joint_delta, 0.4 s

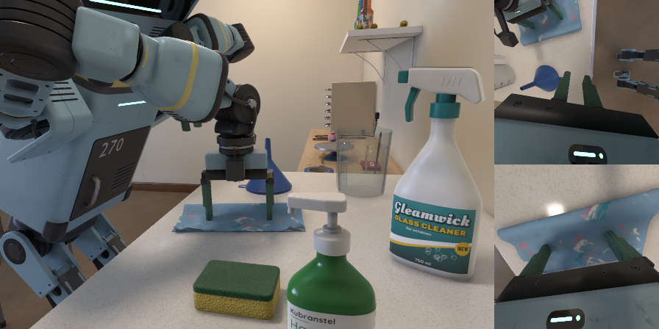R joints -36 140 55 109 105 -68 -40, 485 -214 14, 0 0 -100, 99 17 0, 105. L joints 145 14 -86 123 -81 74 7, 334 -54 165, 25 -27 -93, -92 22 -31, 24. Torso joints 399. Camera 647 -806 261, -23 94 -24, 97 23 -3

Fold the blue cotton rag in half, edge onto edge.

R533472508521524481490500 L491444494435496494529500
